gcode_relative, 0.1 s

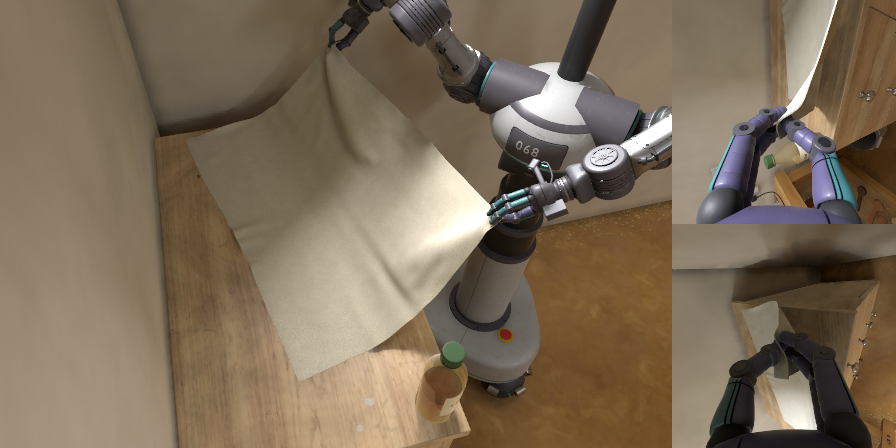R 65 -485 1045, 43 -47 -77, -53 56 -64, 0, tips 0 -3 96, 8 2 96, -8 1 98. L 391 5 1100, 53 -70 -48, -29 39 -87, 0, tips 0 2 96, 8 -2 97, -8 0 98. Camera 1003 78 1790, -54 -32 -78, -51 86 0

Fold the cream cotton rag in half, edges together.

T1 G91 G1 X-0.1 Y-4.1 Z9.0 A0.0 B-0.2 C-1.9 S0.0
T1 M100 (index) 0.0 -1.3 -1.1
T1 M100 (middle) 0.0 -1.2 -1.1
T2 G91 G1 X-7.7 Y-0.9 Z12.7 A0.1 B0.0 C0.6 S0.3
